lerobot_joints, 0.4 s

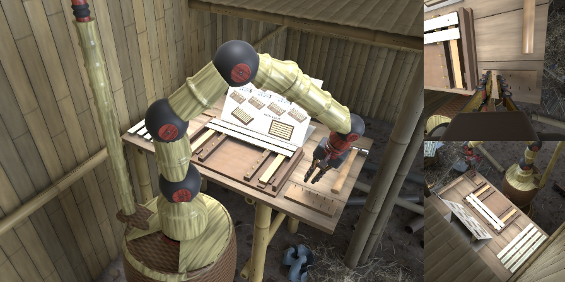R joints 48 -5 46 88 18 60 -57, 401 -300 876, 11 28 -95, 0 -96 -29, 11. Torso joints 75. Base. Camera -522 -485 1713, 66 44 -61, 54 -84 -2
{"j1.pos": 48.2, "j2.pos": -4.6, "j3.pos": 45.5, "j4.pos": 88.3, "j5.pos": 18.2, "j6.pos": 60.3, "j7.pos": -57.5, "grip.pos": 8, "t1.pos": 74.7, "forward.pos": 0.0, "left.pos": 0.0, "turn_left.pos": 0.0}

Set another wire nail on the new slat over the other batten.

{"j1.pos": 52.9, "j2.pos": -3.3, "j3.pos": 47.5, "j4.pos": 88.5, "j5.pos": 16.3, "j6.pos": 55.9, "j7.pos": -62.2, "grip.pos": 8, "t1.pos": 74.7, "forward.pos": -0.2, "left.pos": 0.0, "turn_left.pos": 0.0}
